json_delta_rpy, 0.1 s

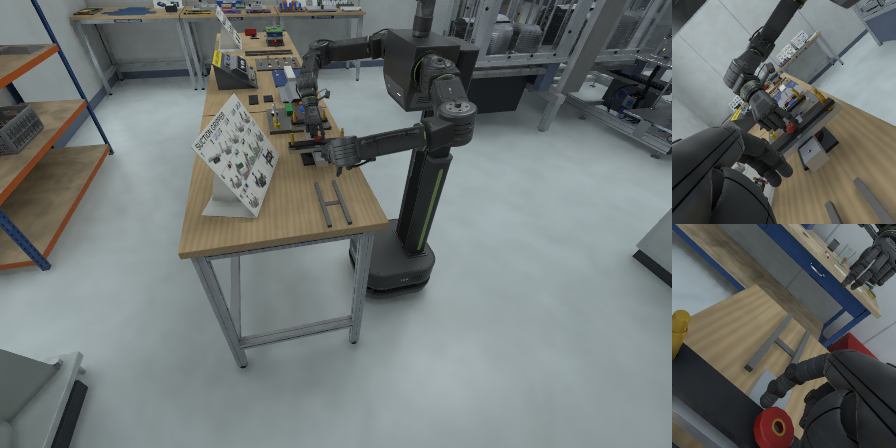R 445 48 1011, -2 1 -100, 0 100 1, 11, tips -6 23 104, 29 56 105, 5 37 58, -8 34 53, -18 34 48. L 445 355 1070, -1 -34 -94, -1 94 -34, 52, tips 13 -7 105, 20 -71 106, 6 -72 105, -9 -34 55, -18 -33 50. Base. Camera 655 1177 1595, -19 -71 -67, -97 23 2

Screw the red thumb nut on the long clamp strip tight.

{"right": {"grip": 0.00, "thumb": {"thumb_x": 2.9, "thumb_y": 1.3, "thumb_z": -0.1}, "index": {"index_x": -2.1, "index_y": -2.3, "index_z": -0.6}}, "left": {"grip": 0.65}}
